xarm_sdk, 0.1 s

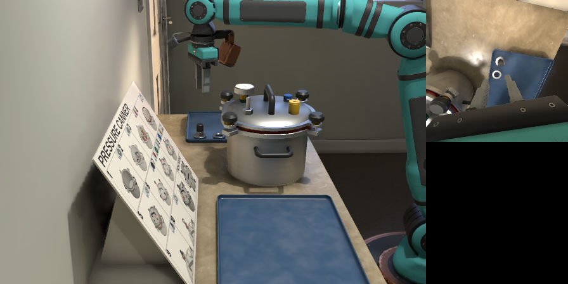R 725 -214 1031, 0 0 -100, 32 -95 0, 35. Camera 820 1115 1439, -9 -91 -40, -100 9 0
arm.set_servo_cartesian([725.3, -214.1, 1030.7, -179.9, 0.0, 18.8])
arm.set_gripper_position(270)

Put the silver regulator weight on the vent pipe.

arm.set_servo_cartesian([733.1, -228.7, 968.1, -180.2, 0.0, 15.5])
